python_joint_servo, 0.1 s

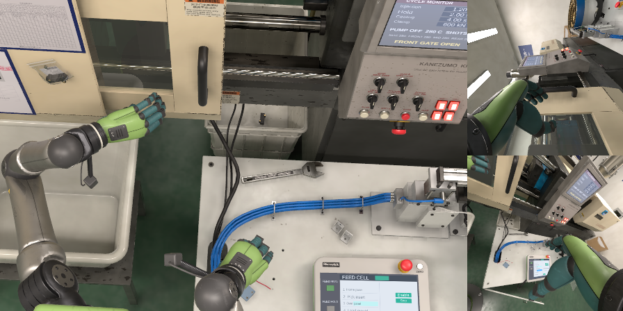R joints 142 24 -82 91 112 -90 50, 391 0 1451, 0 0 -100, 90 44 0, 96, tips 15 -12 123, 21 106 124, 4 106 125, -13 107 122, -28 104 102. L joints 36 70 24 130 63 -86 -27, 432 440 1371, 70 55 -46, -71 64 -30, 50, tips 15 -14 124, 21 -80 125, 4 -79 125, -12 -80 122, -28 -82 109. Camera 133 -296 2916, 24 32 -92, 84 -54 4
right.servo_j([2.482, 0.424, -1.433, 1.586, 1.961, -1.576, 0.864])
right.gripper.move(0.096)
right.move_thumb(0.015, -0.012, 0.123)
right.move_index(0.021, 0.106, 0.124)
right.move_middle(0.004, 0.106, 0.125)
right.move_ring(-0.013, 0.107, 0.122)
right.move_little(-0.028, 0.104, 0.102)
left.servo_j([0.630, 1.229, 0.424, 2.273, 1.102, -1.494, -0.469])
left.gripper.move(0.050)
left.move_thumb(0.015, -0.014, 0.124)
left.move_index(0.021, -0.080, 0.125)
left.move_middle(0.004, -0.079, 0.125)
left.move_ring(-0.012, -0.080, 0.122)
left.move_little(-0.028, -0.082, 0.109)

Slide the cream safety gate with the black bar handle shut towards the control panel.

left.servo_j([0.580, 1.184, 0.382, 2.263, 1.074, -1.382, -0.640])
left.move_little(-0.027, -0.082, 0.109)
